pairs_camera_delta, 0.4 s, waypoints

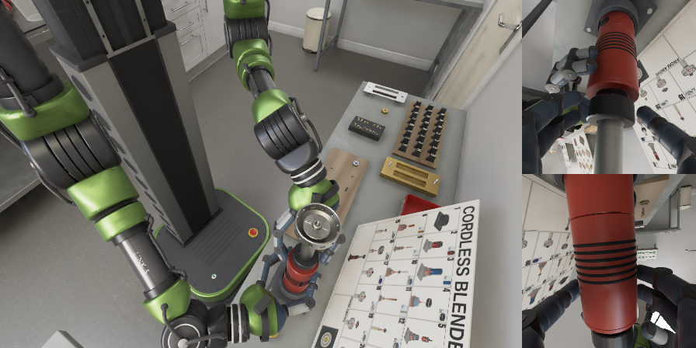R 79 190 528, 68 -49 55, -73 -54 42, 53, tips 0 -36 146, 12 34 146, -12 34 146. L 82 152 490, -11 97 24, 99 13 -7, 59, tips 0 39 145, 12 -37 146, -12 -37 147. Base. Camera 1434, 0 -61 -79

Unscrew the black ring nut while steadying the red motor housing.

R: position x=+1 y=+1 z=-1 rotation rx=+0.1 ry=-11.6 rz=-14.6 grip=-15 thumb thumb_x=+0 thumb_y=+17 thumb_z=-3 index index_x=+0 index_y=-14 index_z=-2 middle middle_x=+0 middle_y=-14 middle_z=-3 | L: position x=+5 y=-1 z=-3 rotation rx=-1.3 ry=+21.9 rz=+27.8 grip=+1 index index_x=+0 index_y=+0 index_z=+0 middle middle_x=+0 middle_y=+0 middle_z=+0 | base forward=+0 left=+0 turn_left=+0.0
